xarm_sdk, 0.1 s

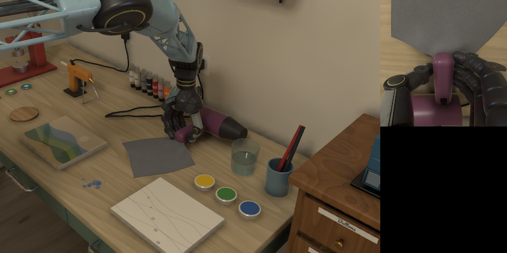R 866 -47 785, -1 1 -100, 4 100 1, 32, tips 0 -29 176, 30 25 177, 0 26 178, -30 28 178. Camera 40 -830 1534, 62 57 -53, 69 -73 2
arm.set_servo_cartesian([866.2, -47.3, 785.4, 179.6, -0.5, 177.8])
arm.set_gripper_position(180)
arm.move_thumb(0.0, -29.2, 175.5)
arm.move_index(30.3, 25.1, 176.7)
arm.move_middle(0.0, 26.3, 178.0)
arm.move_ring(-30.3, 27.5, 177.6)

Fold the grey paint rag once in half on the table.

arm.set_servo_cartesian([866.8, -48.0, 782.4, 180.3, 0.1, 177.2])
arm.set_gripper_position(96)
arm.move_thumb(0.0, -5.3, 166.5)
arm.move_index(30.3, 14.7, 174.6)
arm.move_middle(0.0, 14.6, 174.6)
arm.move_ring(-30.3, 15.1, 174.0)
